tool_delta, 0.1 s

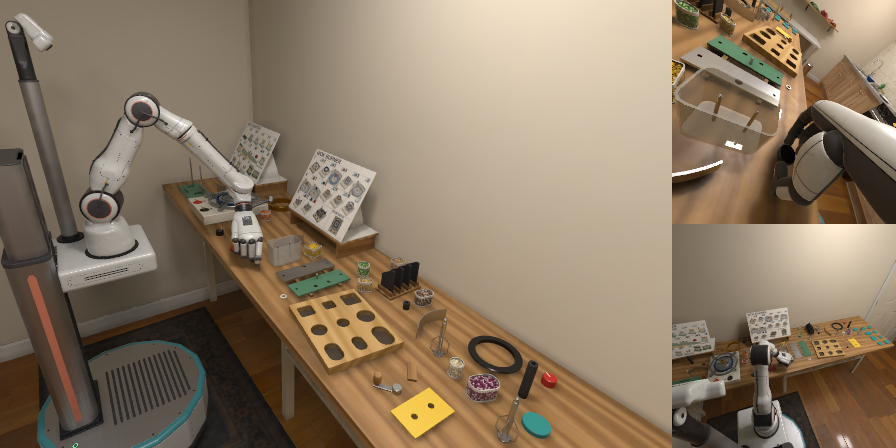R -274 737 1248, 1 100 -2, 35 -2 -94, 19, tips 24 38 154, 24 95 156, 9 62 97, -14 57 87, -30 57 78. Base. Camera 748, 2 41 91, 100 -5 0

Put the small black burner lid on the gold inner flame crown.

R500500499500500500497t500502500i500498499m500500497r500501498l500501498 B500500500
